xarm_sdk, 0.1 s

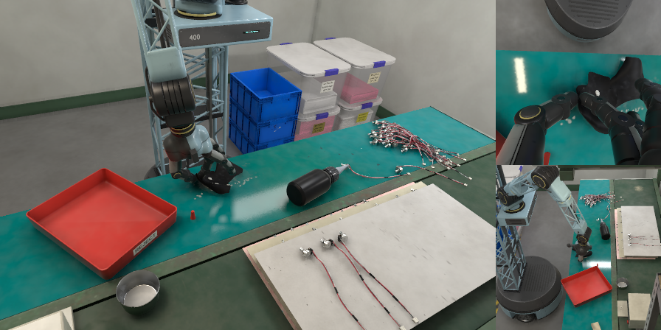R 525 -195 32, -14 20 -97, 4 98 20, 0, tips 0 -12 176, 30 95 176, 0 10 179, -30 95 176. Camera 1224 -439 633, -69 40 -61, 46 88 6
arm.set_servo_cartesian([524.9, -195.2, 32.1, 168.5, -8.4, 179.6])
arm.set_gripper_position(0)
arm.move_thumb(0.0, -11.9, 176.4)
arm.move_index(30.3, 94.6, 175.8)
arm.move_middle(0.0, 10.3, 179.0)
arm.move_ring(-30.3, 94.8, 176.3)

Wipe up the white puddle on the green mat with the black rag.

arm.set_servo_cartesian([525.4, -204.2, 31.9, 170.0, -7.9, 179.9])
arm.move_thumb(0.0, 2.0, 169.8)
arm.move_index(30.3, 95.5, 175.9)
arm.move_middle(0.0, -12.2, 168.3)
arm.move_ring(-30.3, 95.5, 175.9)
